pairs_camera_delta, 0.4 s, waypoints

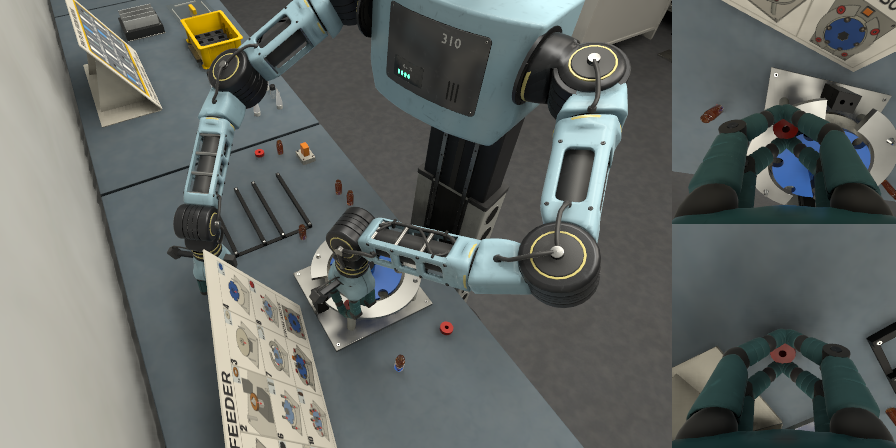R -255 143 1040, 2 66 75, 18 -74 64, 0, tips 19 -2 130, 19 6 130, -19 2 129, -19 -5 130. L 30 160 919, 1 65 76, -64 -58 51, 0, tips 20 3 130, 19 -6 131, -19 -1 129, -19 6 131. Base. Camera 1753, -2 -65 -76

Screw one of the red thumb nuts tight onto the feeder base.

R: position x=+0 y=+0 z=+0 grip=+1 thumb thumb_x=-1 thumb_y=+5 thumb_z=-2 index index_x=+0 index_y=-11 index_z=-5 middle middle_x=+0 middle_y=-8 middle_z=-4 ring ring_x=+0 ring_y=+11 ring_z=-6 | L: position x=+3 y=+0 z=+1 thumb thumb_x=-1 thumb_y=-3 thumb_z=-2 index index_x=+0 index_y=+8 index_z=-4 middle middle_x=+0 middle_y=+5 middle_z=-2 ring ring_x=+0 ring_y=-7 ring_z=-3 | base forward=+0 left=+0 turn_left=+0.0
